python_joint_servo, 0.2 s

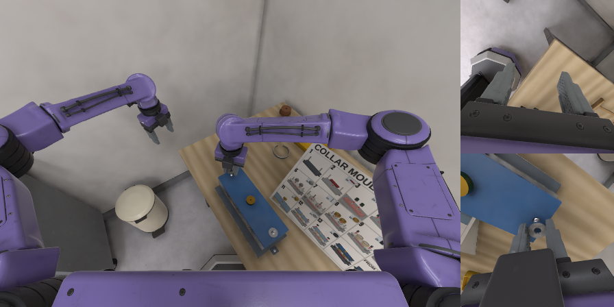R joints 94 20 76 100 -60 -92 -57, 443 -3 956, 0 0 -100, 29 96 0, 27. L joints 101 43 68 80 -51 -92 -62, 587 264 982, 0 0 -100, 83 -55 0, 66. Torso joints 808. Base. Head 0 55. Camera 123 0 1513, 57 0 -82, 0 -100 0
right.servo_j([1.647, 0.348, 1.331, 1.739, -1.053, -1.611, -0.987])
right.gripper.move(0.027)
left.servo_j([1.769, 0.749, 1.182, 1.390, -0.894, -1.613, -1.082])
left.gripper.move(0.066)
torso.move(0.808)
base.move(0.000, 0.000, 0.000)
head.move(0.000, 0.959)

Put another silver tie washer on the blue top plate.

right.servo_j([1.640, 0.352, 1.326, 1.741, -1.064, -1.604, -0.990])
right.gripper.move(0.000)
